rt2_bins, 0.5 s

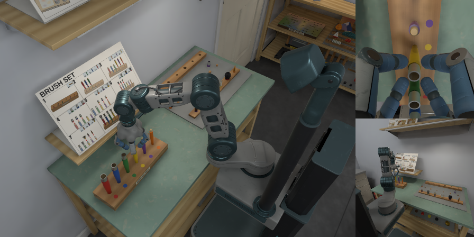R 499 295 170, 0 0 -100, -74 67 0, 35, tips 0 -27 156, 27 0 157, 0 27 157, -27 0 157. Base. Camera -86 751 1184, 39 -52 -76, -80 -60 0

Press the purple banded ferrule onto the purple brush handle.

0 128 127 133 128 128 128 188 128 128 129 127 128 129 128 128 128 129 128 129 128 128 128
